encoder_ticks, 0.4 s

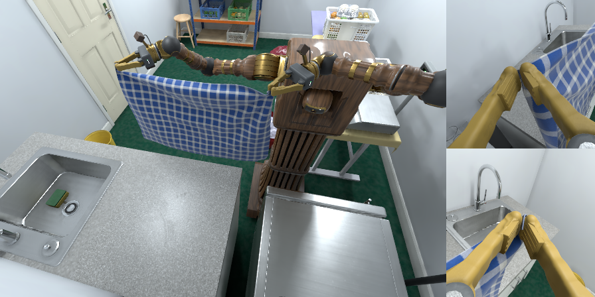R joints 132 118 93 111 -144 -63 -147, 280 -771 1396, 60 -79 -12, -79 -61 1, 1. L joints 119 2 97 125 32 72 98, 324 -199 1396, 64 -76 -12, -76 -65 0, 2. Torso joints 532. Camera 876 -214 1796, -58 -17 -79, -23 97 -4
3549,3394,3108,3305,407,1333,372,1,3400,2076,3157,3472,2409,2865,3160,2,532

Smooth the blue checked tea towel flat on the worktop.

3547,3411,3126,3322,419,1324,358,0,3409,2070,3167,3491,2420,2886,3169,3,532
